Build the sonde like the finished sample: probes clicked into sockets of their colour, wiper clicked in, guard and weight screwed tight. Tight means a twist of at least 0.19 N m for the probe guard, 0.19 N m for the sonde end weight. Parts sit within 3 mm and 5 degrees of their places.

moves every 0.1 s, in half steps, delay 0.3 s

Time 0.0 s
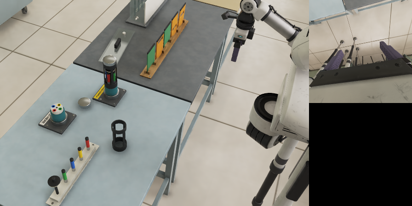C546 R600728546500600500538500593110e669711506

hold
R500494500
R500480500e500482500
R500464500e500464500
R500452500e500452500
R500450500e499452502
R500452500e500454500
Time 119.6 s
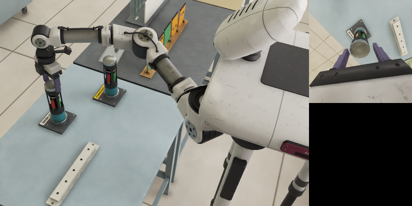C546 R413748508500600500583500444072e503692507

R500502500500394500500e501508503
R502500501500394500500
R502498501500394500500
R500500500500394500500e499510502
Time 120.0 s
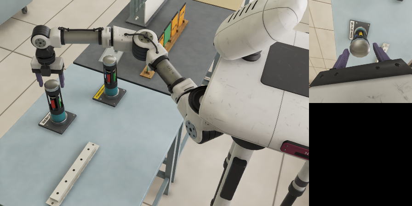C546 R412748508500600500598500518072e503694507

R498502499500394500500
R500500500501394498500e496506498
R500500500501394498500
R500500500500394500500e497508501
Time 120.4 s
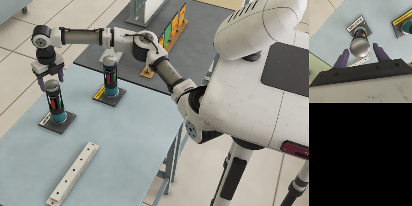C546 R412748508500600500565500576072e503696508

R500502500500394500500
R500500500500394500500e502504501
R500500500500394500500
R500498500500394500500e502504501
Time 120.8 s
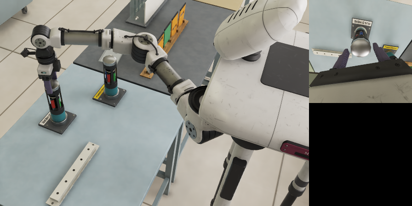C546 R412748508500600500493500600072e502698508

R500500500500394500500
R500500500500394500500e502504501
R500500500500394500500
R500500500500394500500e500502500
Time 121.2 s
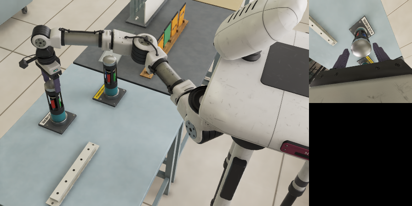C546 R412748508500600500425500566072e502699508

R500500500500394500500
R500500500500394500500
R500500500500402500500e502502501
R500500500500438500500
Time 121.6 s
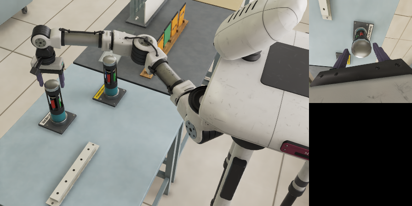C546 R412748508500600500401500485072e502700508

R500500500500476500500
hold
R499500502500500500477
hold
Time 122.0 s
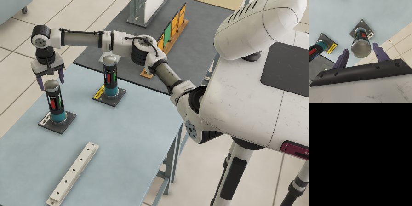C546 R413748508500600500419500442072e502701508

hold
hold
R502500501
hold
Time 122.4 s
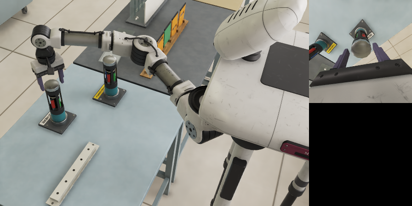C546 R412748508500600500419500441058e502701508

R502500501500508500500
R502500501500546500500
R502500501500586500500e502496501
R502500501500606500500
R504500502500608500500e502492501
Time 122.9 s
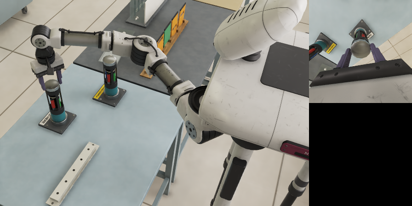C546 R412748508500600500416500446058e502701508

R504500502500610500500
R504500502500610500500e502492501
R505500502500610500500
R505500502500610500500e504492502
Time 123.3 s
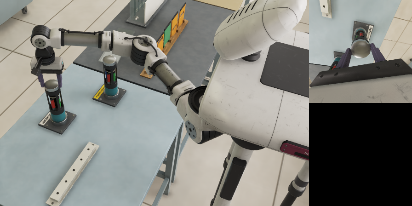C546 R412748508500600500401500517058e502700508

R506500501501612498500
R506500501501610498500e503488499
R506500501499610497500
R507498499499610497500
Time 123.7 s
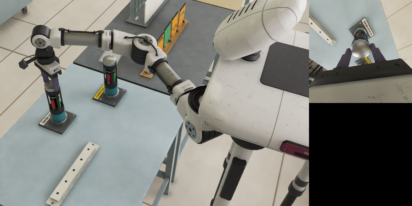C546 R412748508499600500443500582058e502699508

R507498499499610497500e501490498
R507498499499610497500
R508498497499610497500e501490498
R508498497498610499500
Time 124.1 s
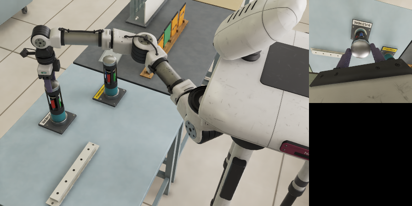C546 R411748508499600500519500598058e503697508

R508498497498610499500e503488499
R506498496496610498500
R506498496496610498500e503488497
R504498495498608499500
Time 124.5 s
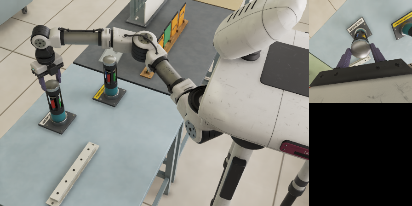C546 R412748508499600501583500555058e503695508

R504498495500594500500
R504498495500578500500e503490499
R504498495498566499500
R504498495499558502500
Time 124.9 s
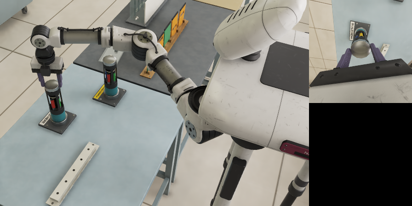C546 R412748508500600500598500481058e502693507

R503498497500538500500
hold
R504498500499506497500
hold
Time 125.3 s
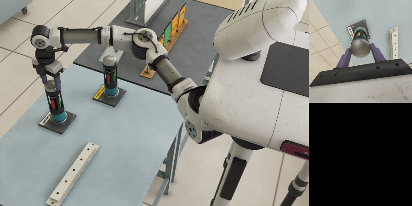C546 R412748508499600500582501443058e503692507

R504498500499504497522
hold
hold
R506498501
hold
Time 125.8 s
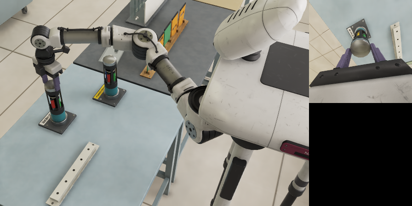C546 R412748508499600500580501440058e503692507

hold
R498496499
R501472498
R501444498e502470490
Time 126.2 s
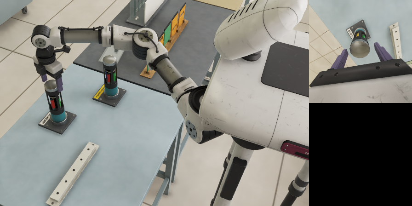C546 R413748508500600500579500439080e503692507

R501424498e501458483
R498418499
R498426499500500500500
R498442499
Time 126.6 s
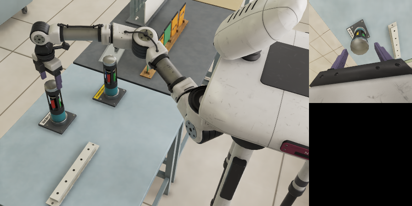C546 R413740508500600500579500439080e503687505

R500468500
R500488500
hold
hold
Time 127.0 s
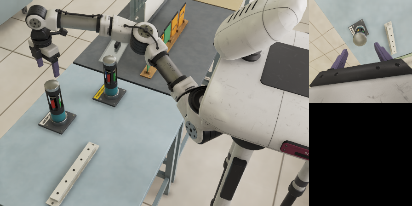C546 R412726508500600500579500439080e501682502

hold
hold
R499502502
hold
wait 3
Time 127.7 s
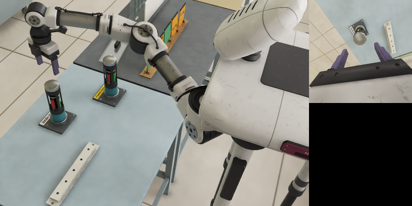C546 R412726508500600500579500439080e501682502

hold
hold
hold
hold
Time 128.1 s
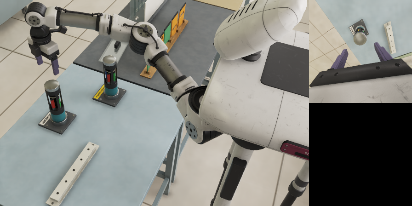C546 R412726508500600500579500439080e501683502

hold
hold
hold
hold
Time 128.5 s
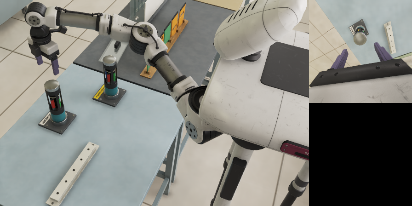C546 R412726508500600500579500439080e501683502

done
